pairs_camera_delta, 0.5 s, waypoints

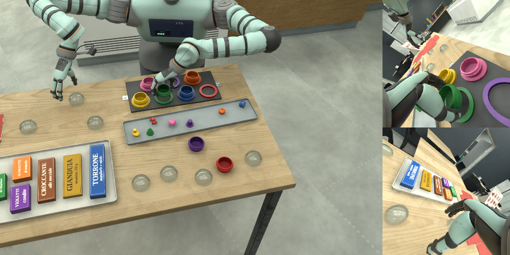R -429 -130 1268, -3 65 76, -44 67 -60, 71, tips 13 -3 105, 18 81 106, 4 81 105. L -107 -140 1399, -3 65 76, 94 -23 24, 47, tips 13 -8 105, 17 -68 105, 4 -67 106. Base. Camera 1822, 3 -65 -76

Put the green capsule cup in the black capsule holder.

R: position x=+0 y=+0 z=+0 rotation rx=+0.0 ry=+0.0 rz=+0.0 index index_x=+0 index_y=+0 index_z=+0 middle middle_x=+0 middle_y=+0 middle_z=+0 | L: position x=+0 y=+13 z=+16 rotation rx=+0.0 ry=+0.0 rz=+0.0 grip=-15 thumb thumb_x=+0 thumb_y=-8 thumb_z=-1 index index_x=+0 index_y=+6 index_z=+0 middle middle_x=+0 middle_y=+3 middle_z=-1
